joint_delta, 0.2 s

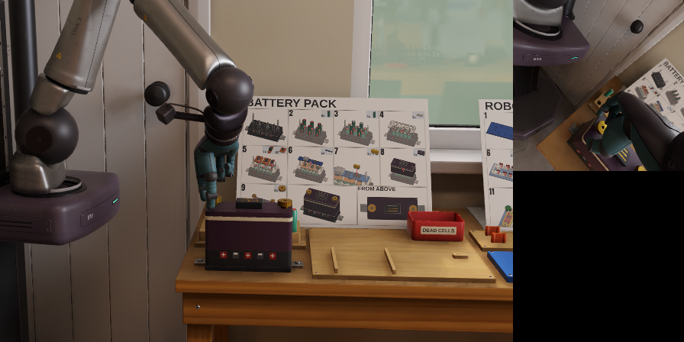R joints -11 23 -33 109 36 85 -154, 376 -14 119, 0 0 -100, -45 89 0, 30, tips 15 16 124, 15 77 125, 6 44 74, -9 40 66, -21 39 60. Torso joints 573. Base. Camera 734 -1326 475, -20 96 -22, 98 20 1

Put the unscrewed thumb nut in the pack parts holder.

R495504505489506503512493t500505500i500495500m500500500r500500499l500500499 B500500500
